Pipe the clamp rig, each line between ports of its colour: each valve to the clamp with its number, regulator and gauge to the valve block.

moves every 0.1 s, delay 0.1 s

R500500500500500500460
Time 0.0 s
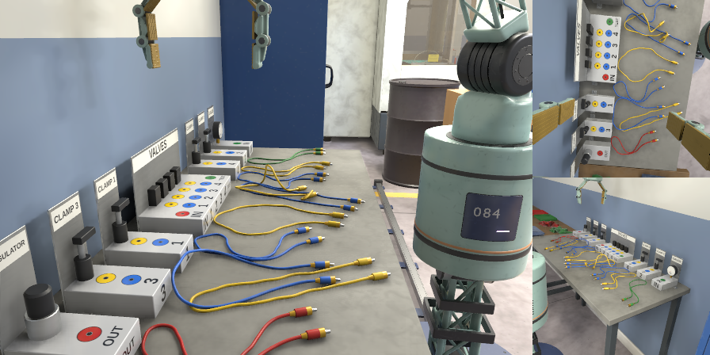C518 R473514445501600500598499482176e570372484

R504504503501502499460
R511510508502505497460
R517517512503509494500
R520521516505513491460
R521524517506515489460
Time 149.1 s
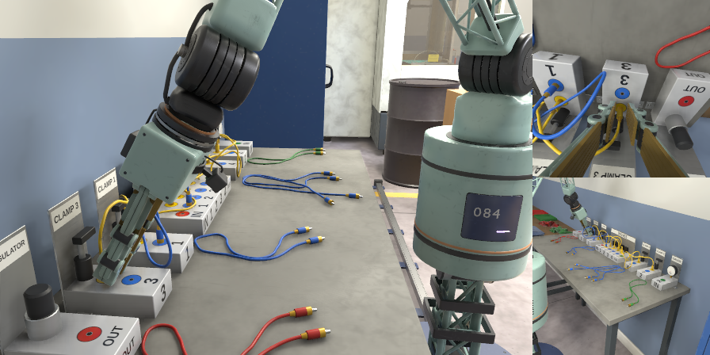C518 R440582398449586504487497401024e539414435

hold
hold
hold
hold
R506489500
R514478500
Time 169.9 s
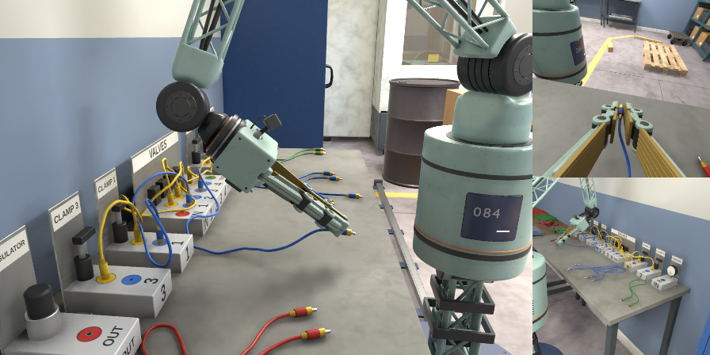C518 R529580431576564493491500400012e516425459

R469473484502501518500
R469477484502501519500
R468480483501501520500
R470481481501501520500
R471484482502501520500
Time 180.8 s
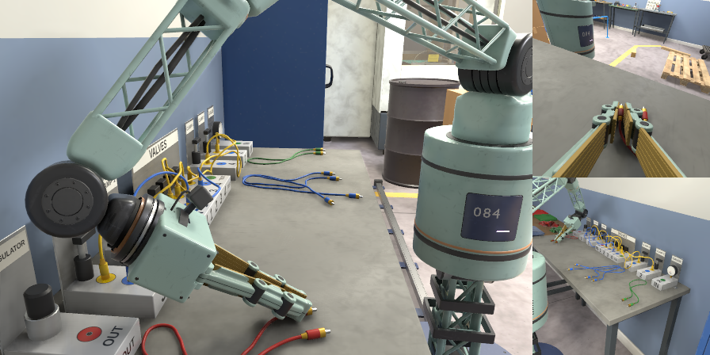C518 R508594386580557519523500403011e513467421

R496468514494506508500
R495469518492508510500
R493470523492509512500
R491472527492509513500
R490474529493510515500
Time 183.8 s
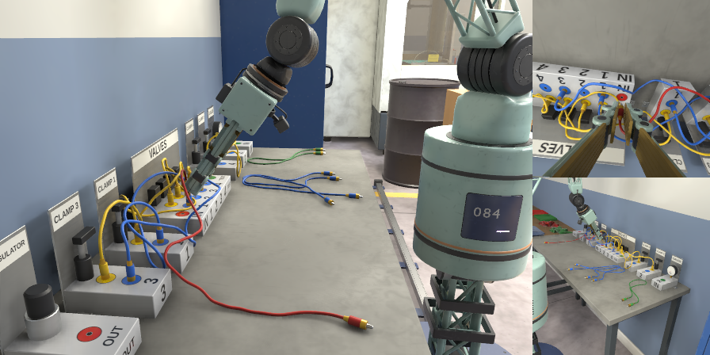C518 R462573462442581505487497401011e544391471

R496510498
R498505499
hold
hold
hold
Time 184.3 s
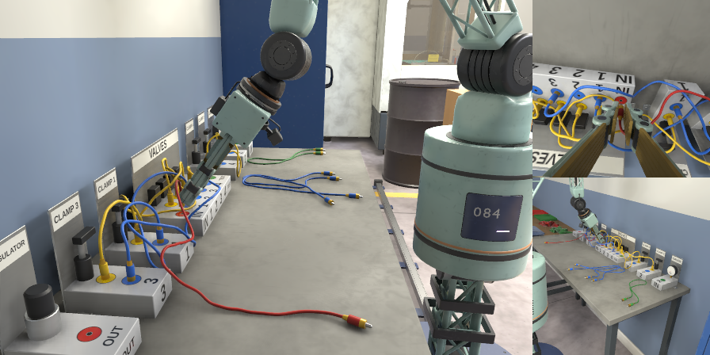C518 R460577462441581505487497401011e539395469

hold
hold
hold
hold
hold
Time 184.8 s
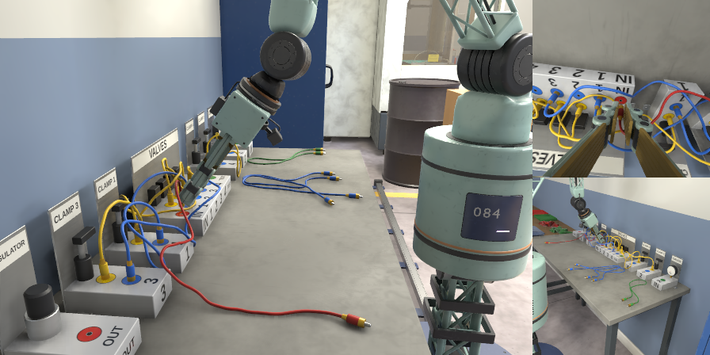C518 R460577462441581505487497401011e539395469

hold
hold
hold
hold
hold
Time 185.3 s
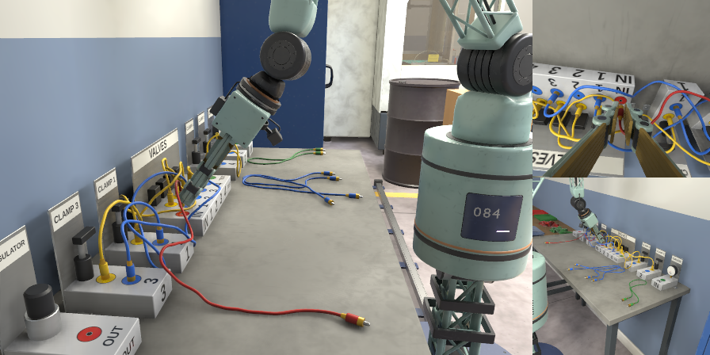C518 R460577462441581505487497401011e539395469

hold
hold
hold
hold
hold
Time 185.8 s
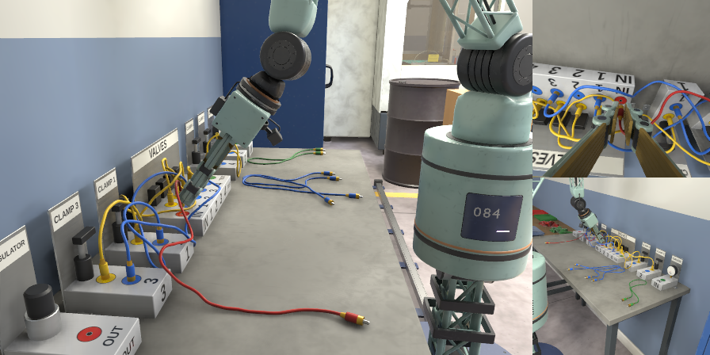C518 R460577462441581505487497401011e539395469

hold
hold
hold
hold
hold
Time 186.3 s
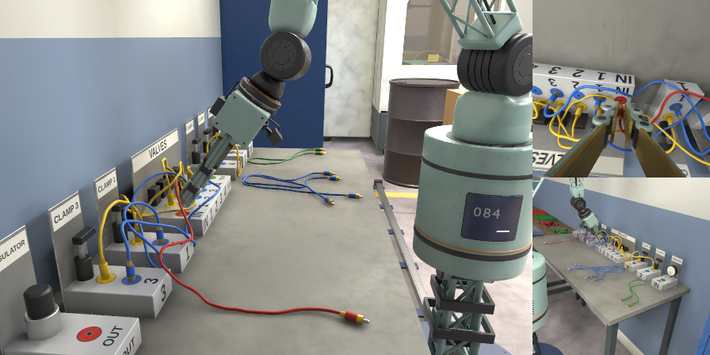C518 R460577462441581505487497401011e539395469

hold
R500501500
R500503501501500500500
R499505502502500500500
R499506501
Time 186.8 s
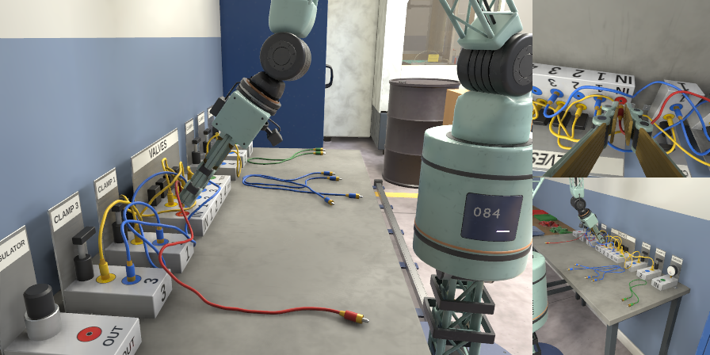C518 R460578462442581505487497401011e539396469

R500507501
R501507500
R501506500
R500507500
R500508501
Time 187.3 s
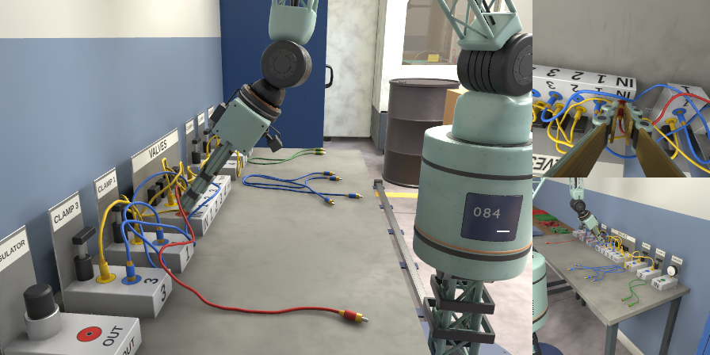C518 R459580462441580506487498401011e537398467

R500509501
R500509501
R500508500
hold
hold
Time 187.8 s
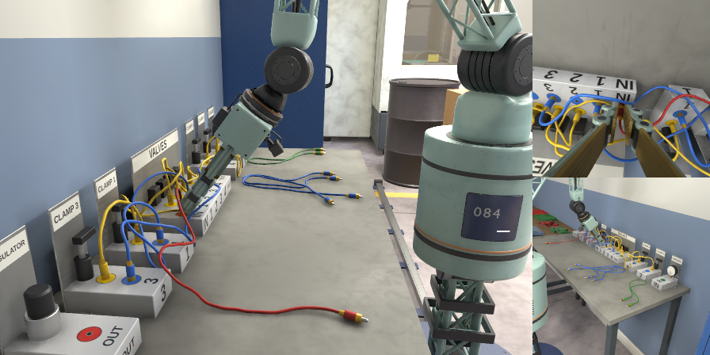C518 R460582462440579506487498401011e535400467

R500507501500500498514
R500506501500500498512
R500503501
hold
R500502500500500500497
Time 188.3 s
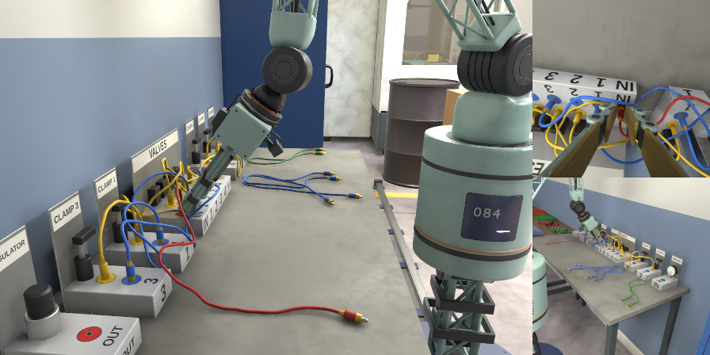C518 R460583463441581507487499401023e535400467

hold
hold
hold
hold
R507492499
R516481499500500499500
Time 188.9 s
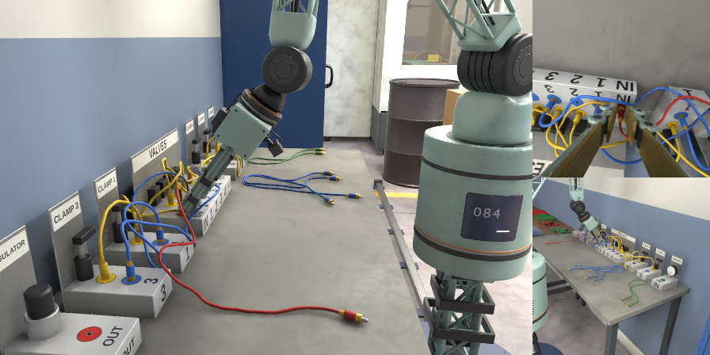C518 R460583463441580507487499401021e535400467

R525468497498501498504
R531463497495502496500
R536463495491504492500
R539466493487506489500
R539474486486506486500
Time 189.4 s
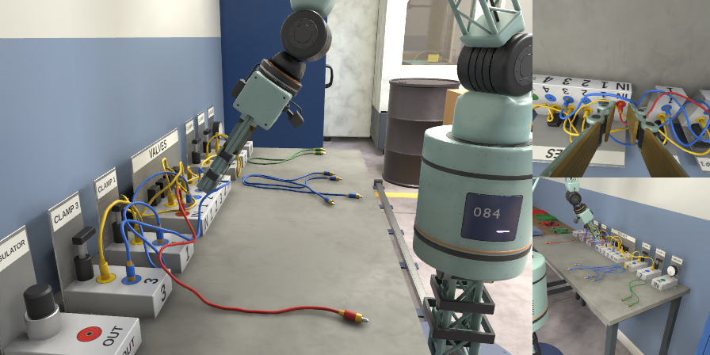C518 R473568461445584503484493402026e552385472

R540482479486504485500
R534489469487503484500
R528494463487502482503
R522497458487501482503
R519498460487501481503
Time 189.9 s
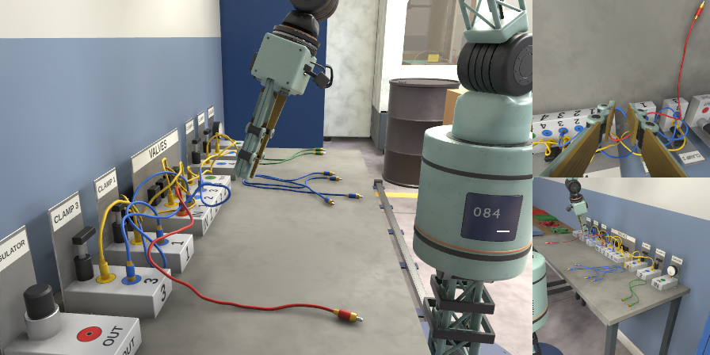C518 R491560449465593487472476407026e567374480

R517496458487501481495
R517498459488501481500
R516502459489500481500
R514505460489500481529
R513508462489500480500
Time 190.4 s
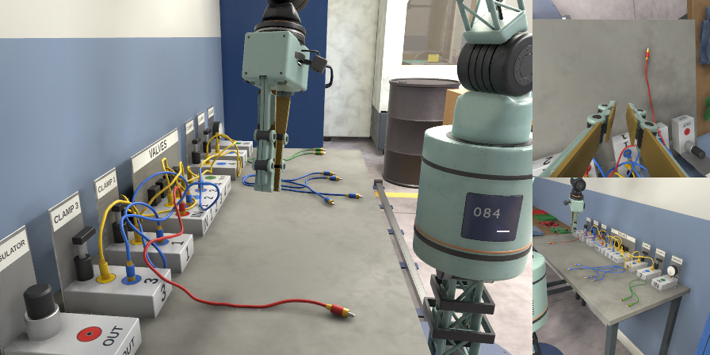C518 R501560429494595471460471413024e562378477

R514509463489500480500
R514509464490499480500
R514509465491499480500
R514510466492499480500
R516513466492499480500
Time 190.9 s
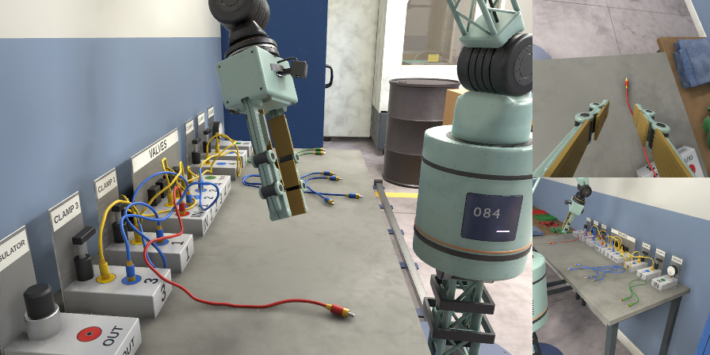C518 R508565410525588459451475417053e546390470

R518515467493498479500
R519517469493498479500
R518519471494498479500
R518521474495498480500
R516522479496499481500
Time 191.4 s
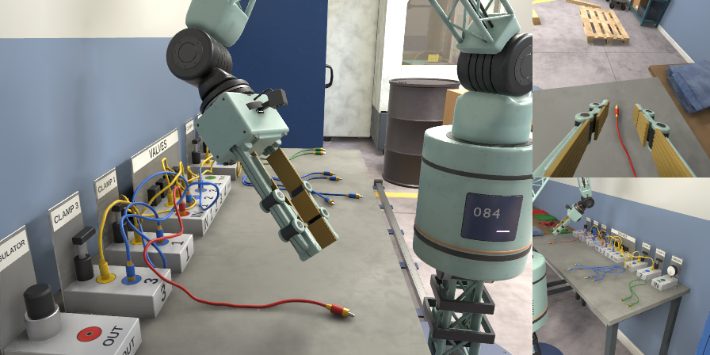C518 R517573394554570454447486417053e527411458

R515522485497499483500
R512519491497500486500
R509515495498500489500
R506510499499501493500
R504508499
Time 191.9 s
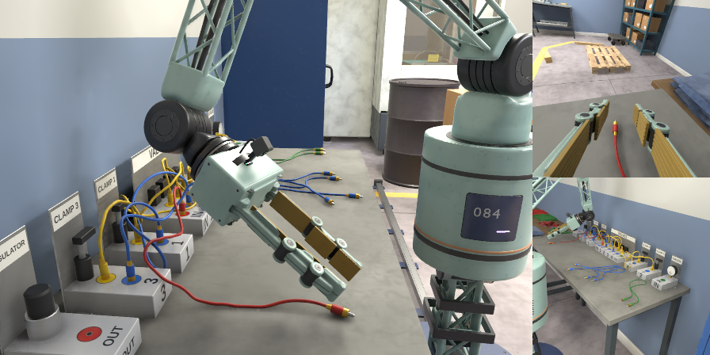C518 R524583387572552454447498415053e514433450

R503505499499500499500
hold
R499501500
hold
hold
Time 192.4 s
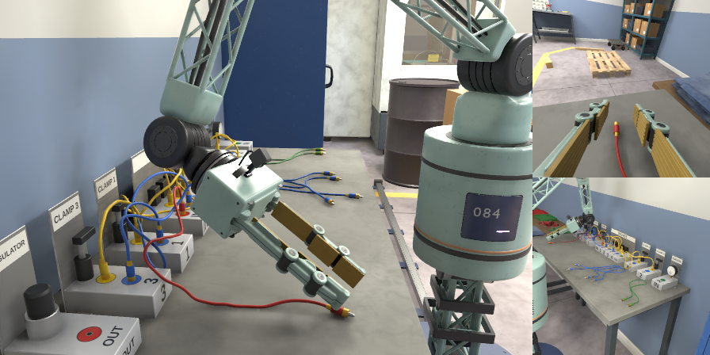C518 R525585386573550454447499415053e512437449

hold
R496504502500497500473
R491508505500494500500
R490514506500493500500
R492516506500494500500
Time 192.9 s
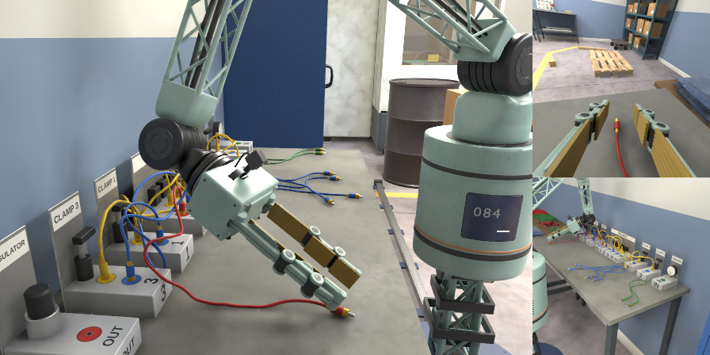C518 R524587387575550456450499413050e511440448

R496517504500496500500
R499514502
R501510501
R501507500
hold
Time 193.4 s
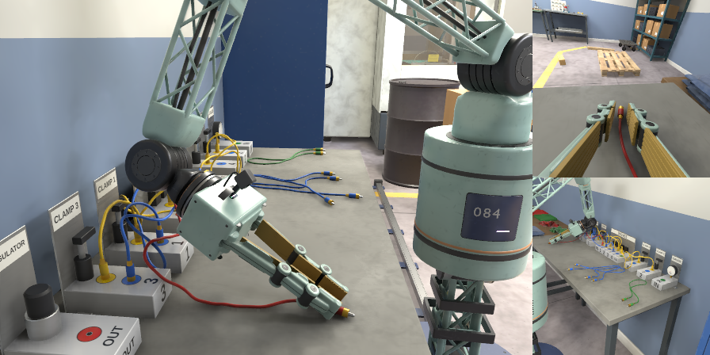C518 R522593389578549461456499410026e507448446

R500502500501500500474
hold
hold
hold
hold
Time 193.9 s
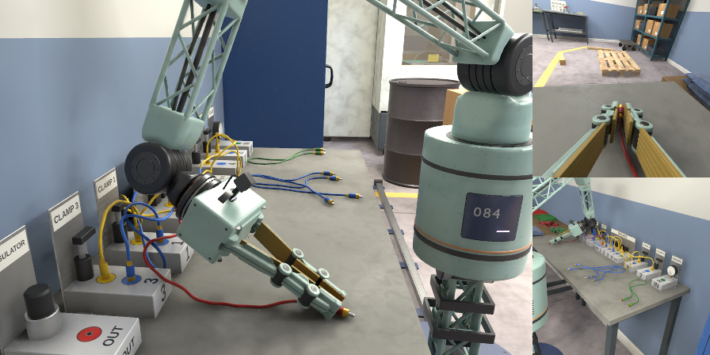C518 R522594389578549461456500410012e507448446

R501501500500500501500
hold
hold
R498489500501500502500
R495476498502499505500
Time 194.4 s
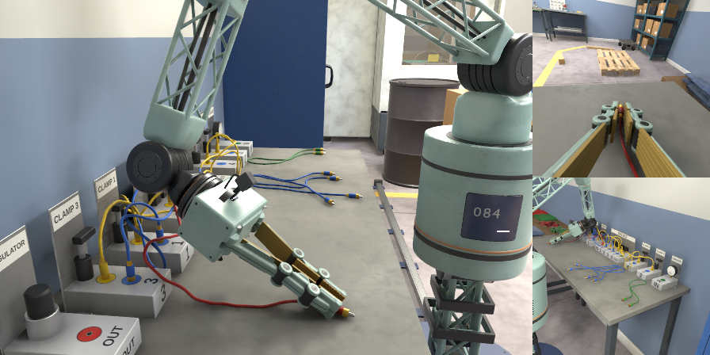C518 R522594389578550461455499411011e507448446

R490464495503498512500
R485461492505497516500
R479461491506496519500
R475465489506497519500
R474470488506497519500
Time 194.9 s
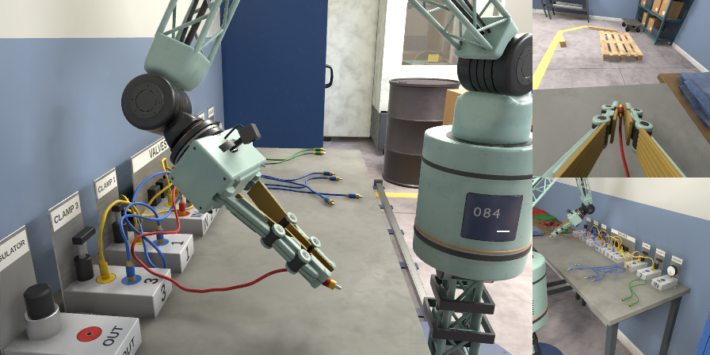C518 R515578387567566466458496409012e520426447

R474474487506497519500
R475478486506497520500
R475481486506497520500
R474485486506497520500
R473488485506497520500
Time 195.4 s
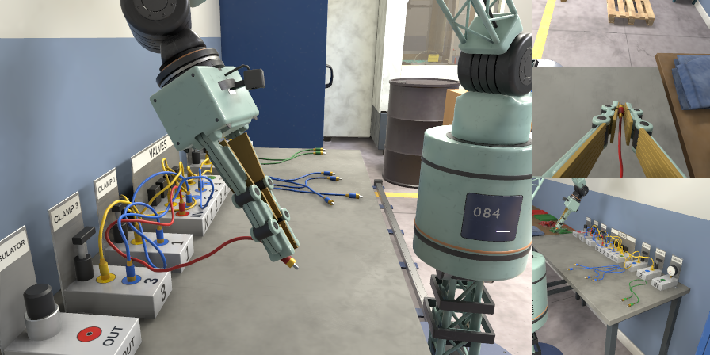C518 R502565380543587477465492407012e537408445

R474490485506497520500
R475490486506497521500
R475493487505498521500
R475496487505498521500
R474501486506497521500
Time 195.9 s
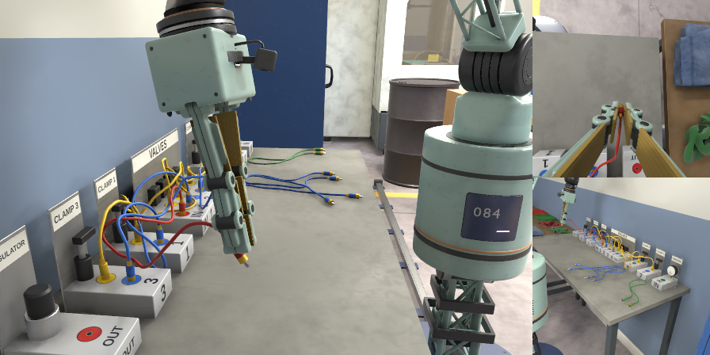C518 R488559373514598488473492404012e549401440

R474506485506497521500
R473511485506497522500
R473513487506497521500
R475515490505497520500
R477516493505498519500
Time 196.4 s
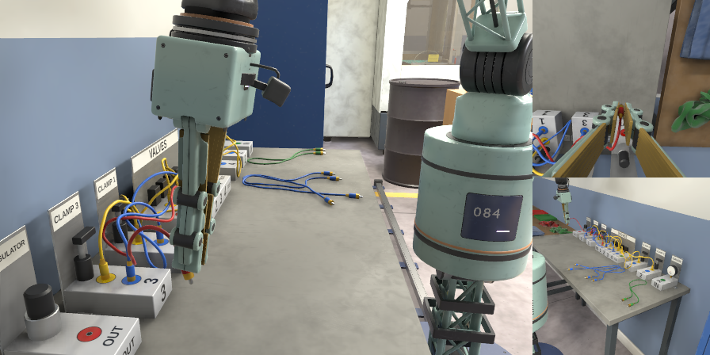C518 R474562367481598497481493402012e556402431

R478517496504498519500
R478518496504498518500
R476519497504498515500
R470518499503498511500
R464517501502499507500
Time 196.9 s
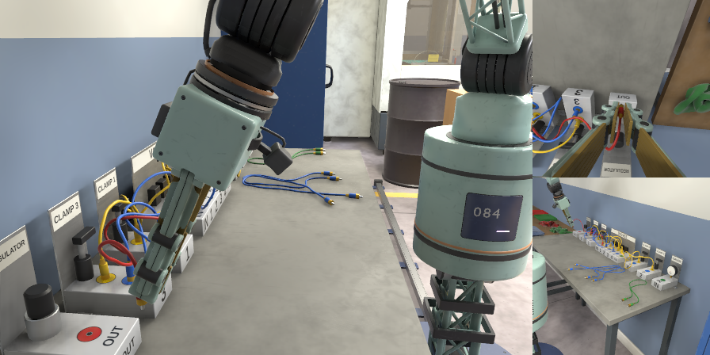C518 R462570364455589503486496401011e557409421

R466514502
R473510502
R482507502
R489505501
R495502500
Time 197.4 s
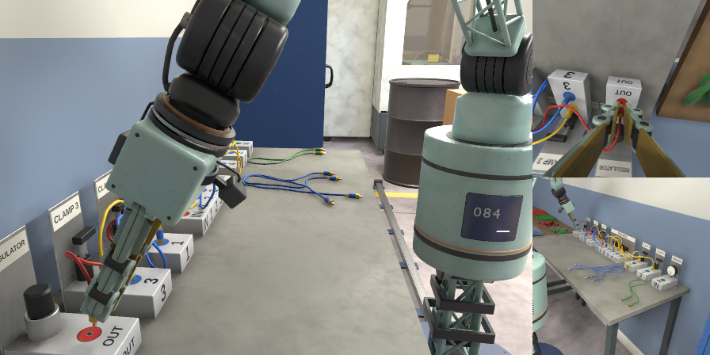C518 R448576365451587504487497401011e548418419

hold
hold
hold
R500501501500500498500
R499503501501500495500
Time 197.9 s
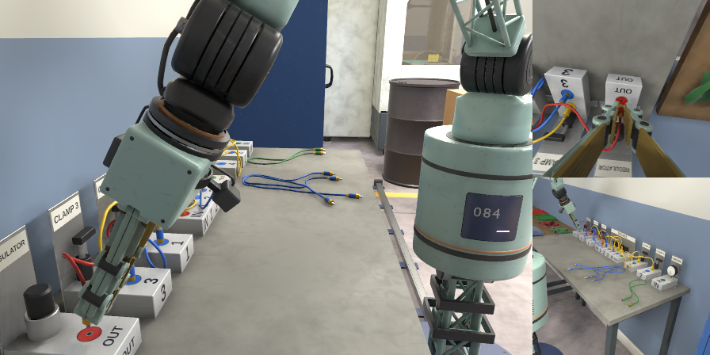C518 R446576365450586504487497401011e548419419

R499505500501500494500
R499506499
R500506500
R500505500
R500505500
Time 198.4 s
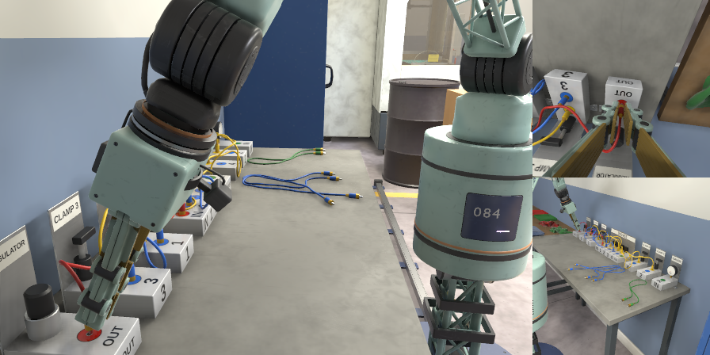C518 R446579365455589505487499401011e545421419

R500506500
R499508500
R499509500
hold
hold
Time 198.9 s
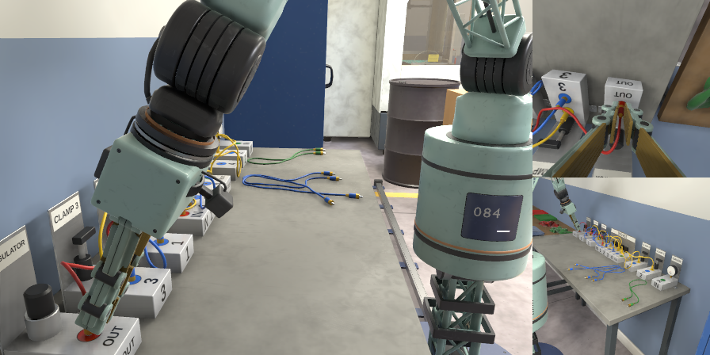C518 R446580365454589505487499401012e545422418

hold
R500503501500500499514
R501503501500500499512
hold
R500499500
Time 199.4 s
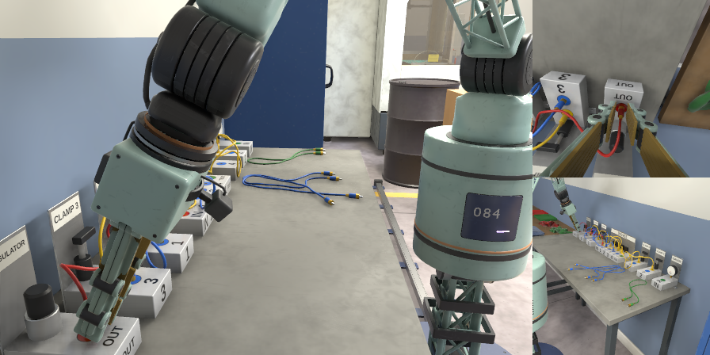C518 R446582365455589505487499401026e545423418

hold
hold
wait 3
R506489499
R513477497
R523464495499501498500
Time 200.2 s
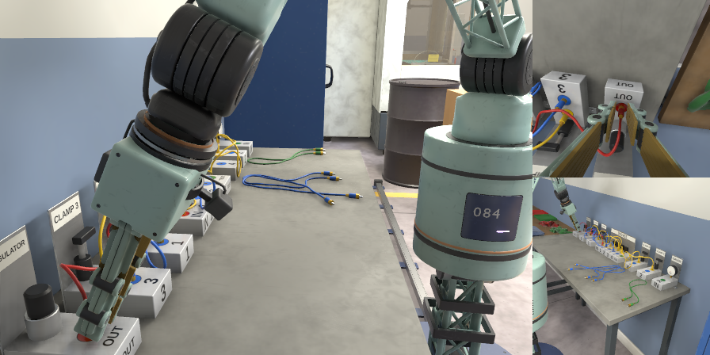C518 R447580365455589505487499401024e545421419

R530461495498502496500
R537460496496504493500
R543463501494506491500
R541474515492508489500
R539484530492508487500
